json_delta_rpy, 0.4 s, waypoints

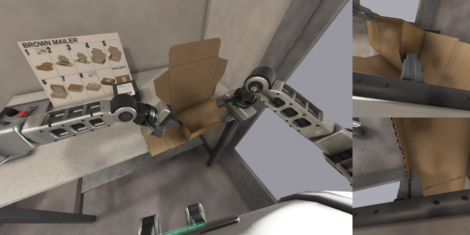R 395 -286 900, 20 6 -98, 94 28 21, 3. L 397 -76 915, 13 -71 -70, -13 68 -72, 0. Base. Head -12 48. Camera 117 -16 1276, 66 -14 -74, -21 -98 0

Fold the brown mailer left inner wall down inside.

{"right": {"position": {"x": -0.1, "y": -0.1, "z": -0.4}, "rotation": {"roll": -0.2, "pitch": 0.2, "yaw": 0.0}, "grip": 0.00}, "left": {"position": {"x": -34.9, "y": 54.4, "z": -3.2}, "rotation": {"roll": -4.6, "pitch": -1.0, "yaw": 8.8}}}
